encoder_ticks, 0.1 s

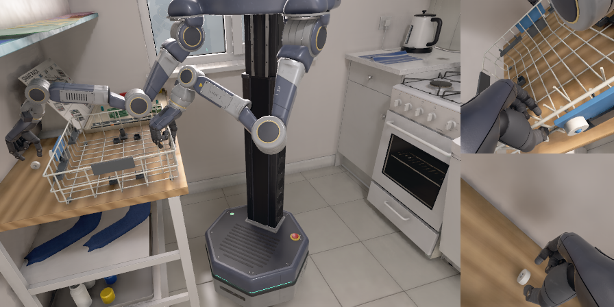R joints 34 51 5 54 -9 -70 2, 568 -576 875, -8 -2 -100, 75 -66 -5, 23, tips 15 20 124, 15 74 125, 6 43 74, -10 40 66, -21 39 60. L joints -9 43 -71 102 15 -88 48, 330 -162 897, 0 0 -100, -76 65 0, 9, tips 15 -30 124, 15 -64 125, 6 -43 75, -10 -40 66, -21 -39 59. Torso joints 582. Base. Camera 924 474 1328, -73 -47 -50, -51 86 -6
2432,2624,2106,2661,1940,1248,2075,23,15,20,124,15,74,125,6,43,74,-10,40,66,-21,39,60,1944,2541,1242,3209,2223,1049,2597,9,15,-30,124,15,-64,125,6,-43,75,-10,-40,66,-21,-39,59,582,0,0,2048

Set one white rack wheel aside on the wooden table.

2445,2628,2115,2684,2002,1228,1987,23,15,20,124,15,73,125,6,44,74,-10,40,66,-21,40,59,1943,2541,1242,3209,2223,1049,2598,9,15,-30,124,15,-64,125,6,-44,75,-10,-41,66,-21,-39,59,582,0,0,2048
